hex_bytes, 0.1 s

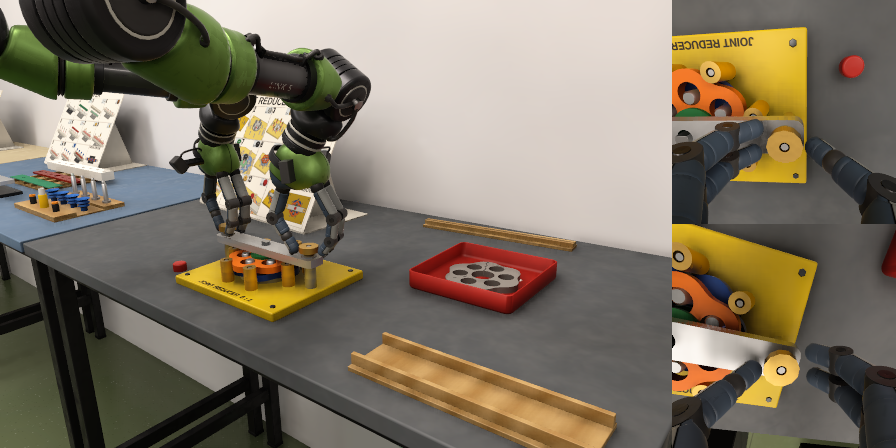R -51 267 797, 8 100 -3, 92 -9 -38, 36, tips 0 -27 146, 12 26 147, -12 26 147. L -199 269 928, 6 100 -6, -65 9 76, 35, tips 0 27 145, 12 -26 147, -12 -26 146. Base. Camera 1202, -1 29 96, 100 4 0

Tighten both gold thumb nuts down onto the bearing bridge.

80080080080282C541B708008008008008008008008008008008008007F87CE543B8F800800800800800800800800800800800800
